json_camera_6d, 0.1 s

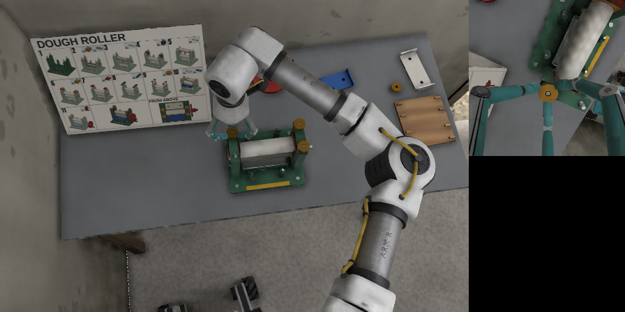R -8 -61 1078, 0 31 95, 2 95 -31, 22, tips 0 -16 198, 18 7 199, -13 10 198. Base. Camera 1179, 0 -31 -95
{"arm": {"position": [-0.008, -0.061, 1.078], "rotation": [1.000, -0.022, 0.006, 0.023, 0.951, -0.309], "gripper": 0.022, "thumb": [0.000, -0.016, 0.198], "index": [0.018, 0.007, 0.199], "middle": [-0.013, 0.010, 0.198]}, "base": [0.000, 0.000, 0.000]}

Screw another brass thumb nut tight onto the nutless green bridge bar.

{"arm": {"position": [-0.006, -0.059, 1.077], "rotation": [0.974, 0.216, -0.073, -0.228, 0.926, -0.301], "gripper": 0.007, "thumb": [0.000, 0.007, 0.189], "index": [-0.017, -0.006, 0.184], "middle": [0.015, -0.009, 0.184]}, "base": [0.000, 0.000, 0.000]}
